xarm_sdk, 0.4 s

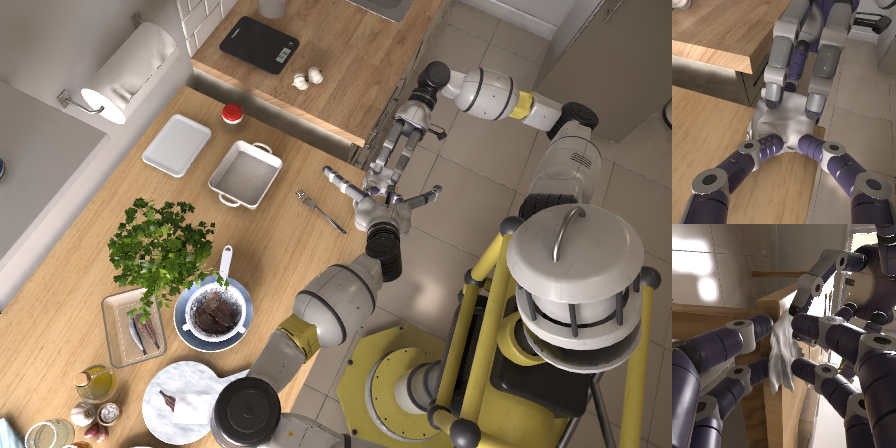R 432 -462 12, 9 95 -31, 3 31 95, 20, tips 30 -24 234, 29 21 234, -29 21 234, -29 -25 234. L 436 -398 44, 19 -85 -50, -98 -22 -1, 202, tips 29 158 208, 29 -164 206, -29 -12 234, -29 31 234. Camera 462 322 1295, 4 -40 -91, -93 -35 11
right.set_servo_cartesian([431.9, -462.0, 11.7, 108.0, 0.0, 174.6])
right.set_gripper_position(82)
right.move_thumb(29.6, -24.1, 233.9)
right.move_index(29.5, 21.1, 234.5)
right.move_middle(-29.5, 20.9, 234.5)
right.move_ring(-29.5, -24.8, 234.2)
left.set_servo_cartesian([435.6, -397.7, 44.2, -179.4, -60.1, -77.8])
left.set_gripper_position(850)
left.move_thumb(29.5, 158.5, 208.0)
left.move_index(29.5, -164.1, 205.8)
left.move_middle(-29.5, -12.5, 234.1)
left.move_ring(-29.5, 30.6, 234.1)

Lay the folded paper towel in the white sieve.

right.set_servo_cartesian([431.6, -463.8, 9.5, 108.0, 0.0, 174.6])
right.set_gripper_position(30)
right.move_thumb(29.6, -19.8, 233.9)
right.move_index(29.5, 13.0, 234.5)
right.move_middle(-29.5, 12.9, 234.5)
right.move_ring(-29.5, -18.4, 234.2)
left.set_servo_cartesian([434.9, -398.1, 42.2, -179.5, -60.0, -77.7])
left.move_middle(-29.5, -13.3, 234.2)
left.move_ring(-29.5, 31.8, 235.0)
